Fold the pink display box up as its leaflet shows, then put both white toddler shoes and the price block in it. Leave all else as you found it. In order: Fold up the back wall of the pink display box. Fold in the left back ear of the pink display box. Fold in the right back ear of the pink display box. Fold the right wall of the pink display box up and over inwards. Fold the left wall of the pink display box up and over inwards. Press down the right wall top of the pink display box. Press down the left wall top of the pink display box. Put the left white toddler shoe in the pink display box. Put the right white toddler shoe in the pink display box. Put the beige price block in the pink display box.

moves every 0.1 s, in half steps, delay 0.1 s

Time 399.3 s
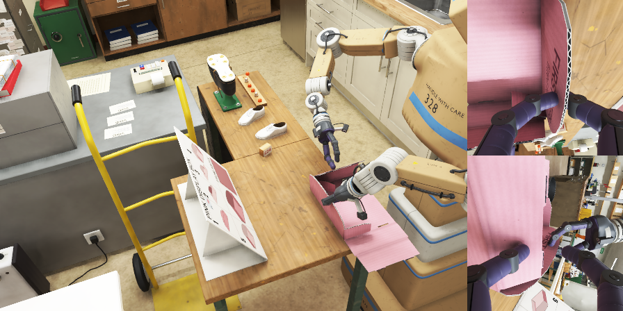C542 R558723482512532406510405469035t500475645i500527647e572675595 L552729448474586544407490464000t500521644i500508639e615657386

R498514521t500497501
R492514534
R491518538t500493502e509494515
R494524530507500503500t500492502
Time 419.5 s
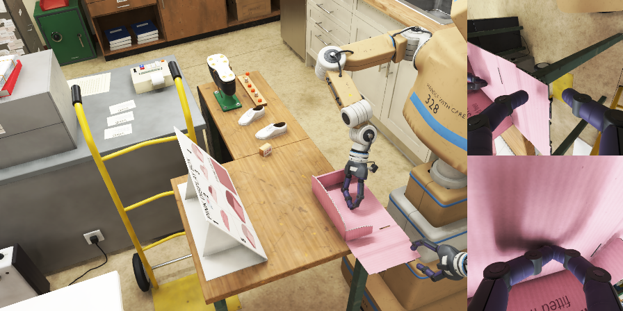C542 R567749459480583448543460419000t500502642i500510647e561663540 L605750407462570561522571433037t500527646i500473646e679673351

hold
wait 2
L499496504
hold
hold
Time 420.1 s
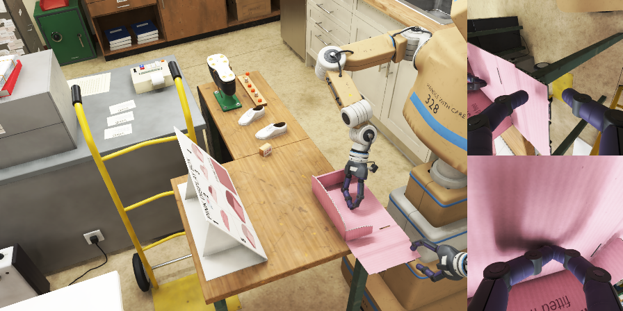C542 R567749459480583448543460419000t500502642i500510647e561663540 L604750407462570561522571433037t500527646i500473646e679673351

L500496502
hold
hold
L495498515e482496499
L487496529500502500500e474504501
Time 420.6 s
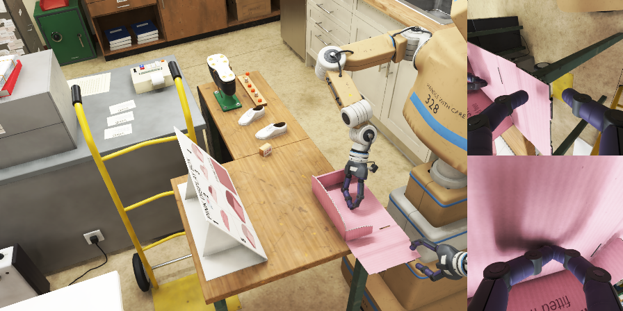C542 R567748459479583448543460419000t500502642i500510647e561663540 L603750409462570561522571433037t500527646i500473646e677673351

L483494540
L488490543
L492470530
L490450514
